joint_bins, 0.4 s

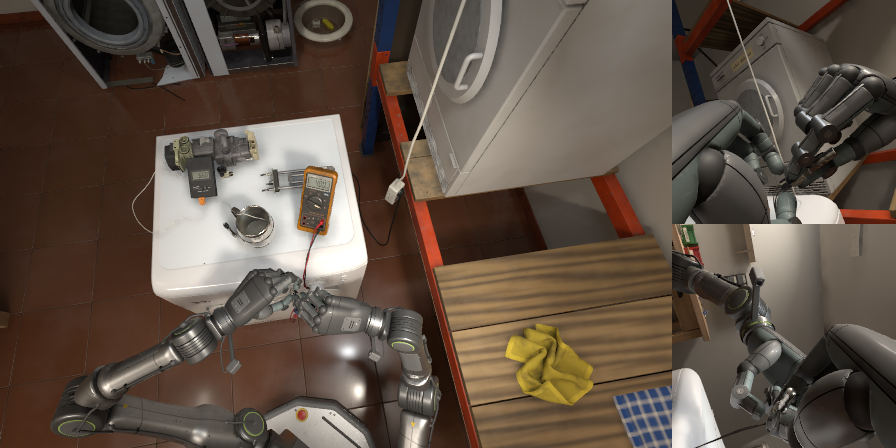R joints 104 -4 69 95 -64 -55, 458 307 116, 6 92 -40, -67 33 67, 0, tips 19 46 147, 19 66 148, 8 54 75, -12 51 67, -26 49 60. L joints 40 136 116 115 -24 47, 468 331 101, 67 -38 -64, -69 0 -73, 10, tips 21 -36 128, 21 -76 129, 7 -52 88, -12 -48 79, -26 -46 71. Torso joints 81. Camera 372 153 965, 31 22 -93, 59 -81 1

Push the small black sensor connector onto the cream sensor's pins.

128 128 128 128 128 128 0 128 128 128 128 128 128 128 128 128 128 128 128 128 128 128 128 127 129 125 128 130 19 128 127 128 128 129 128 128 128 128 128 129 129 128 128 128 128
